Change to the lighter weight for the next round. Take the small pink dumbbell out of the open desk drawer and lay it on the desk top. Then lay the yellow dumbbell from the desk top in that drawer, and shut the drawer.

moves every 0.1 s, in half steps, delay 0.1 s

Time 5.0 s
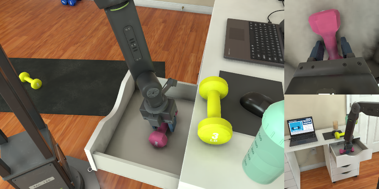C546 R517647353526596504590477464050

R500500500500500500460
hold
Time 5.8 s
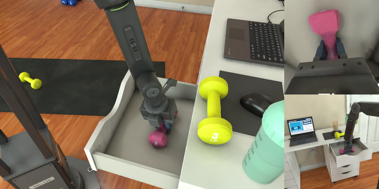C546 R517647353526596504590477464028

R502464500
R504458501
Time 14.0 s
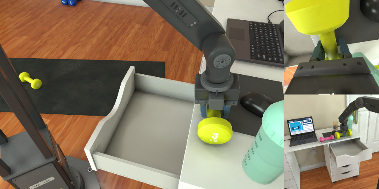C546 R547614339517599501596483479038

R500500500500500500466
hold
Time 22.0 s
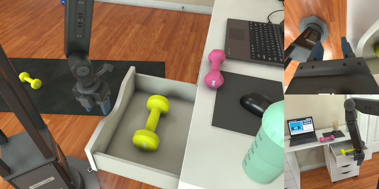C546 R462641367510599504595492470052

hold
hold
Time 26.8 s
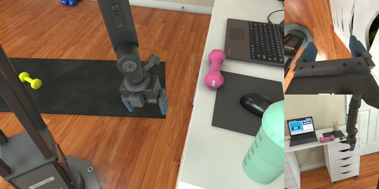C546 R504626354525597504593477470094

hold
hold
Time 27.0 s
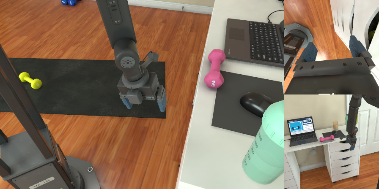C546 R502623354525597504593478470094

hold
hold
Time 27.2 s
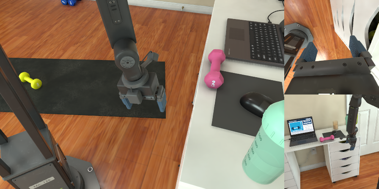C546 R502623354524597504593478470094

hold
hold
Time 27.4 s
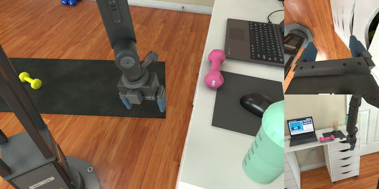C546 R502623354524597504593478470094

hold
hold
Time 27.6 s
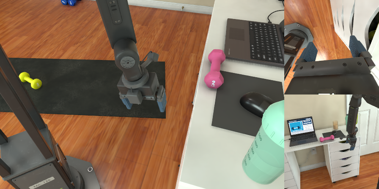C546 R502623354524597504593478470094

hold
hold
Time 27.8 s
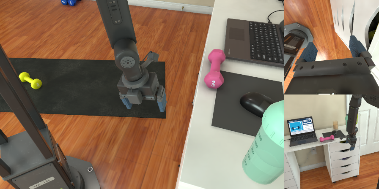C546 R502623354524597504593478470094

hold
hold
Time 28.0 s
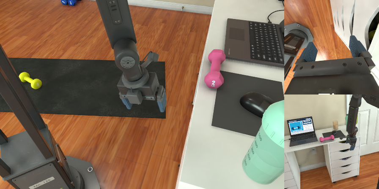C546 R502623354524597504593478470094

hold
hold
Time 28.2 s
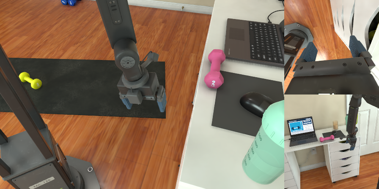C546 R502623354524597504593478470094

hold
hold
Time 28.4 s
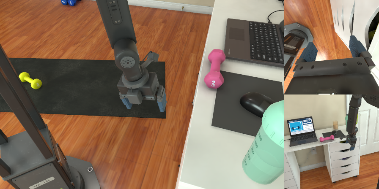C546 R502623354524597504593478470094

done
